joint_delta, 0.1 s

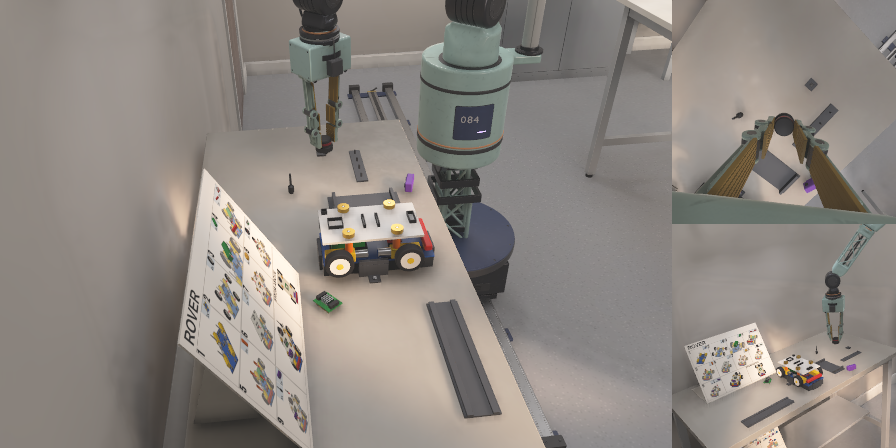R joints 46 32 111 -1 37 101, 512 -500 118, -2 0 -100, -56 83 1, 37. Torso joints 104. Base. Camera 1848 -574 798, -81 6 -58, 9 100 -3

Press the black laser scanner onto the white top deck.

R471517447510527476488 B500500500
